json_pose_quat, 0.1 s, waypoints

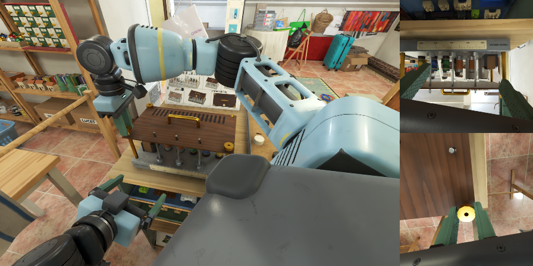R 569 -266 1015, 0 0 -100, -49 87 0, 25. L 411 -170 955, 33 -83 -45, 94 26 20, 110. Base. Head -55 40. Camera 160 -70 1327, 44 -63 -64, -82 -57 0
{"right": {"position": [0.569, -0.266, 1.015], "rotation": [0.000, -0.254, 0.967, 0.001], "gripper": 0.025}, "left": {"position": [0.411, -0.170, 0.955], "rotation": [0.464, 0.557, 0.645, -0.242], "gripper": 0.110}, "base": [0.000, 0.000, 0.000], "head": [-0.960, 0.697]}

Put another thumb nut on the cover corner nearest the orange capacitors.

{"right": {"position": [0.570, -0.265, 1.013], "rotation": [0.001, -0.254, 0.967, -0.002], "gripper": 0.019}, "left": {"position": [0.412, -0.169, 0.955]}, "base": [0.000, -0.001, 0.000], "head": [-0.946, 0.695]}
